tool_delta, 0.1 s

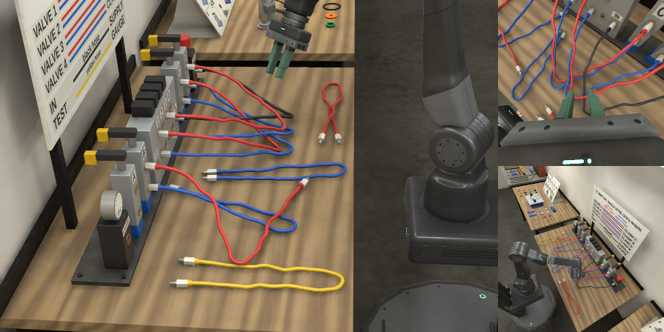R 24 861 1759, -38 87 -31, -62 1 78, 26. Base. Camera 1025, -3 54 84, 100 5 0

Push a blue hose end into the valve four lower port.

R547492524490500518500 B500500500
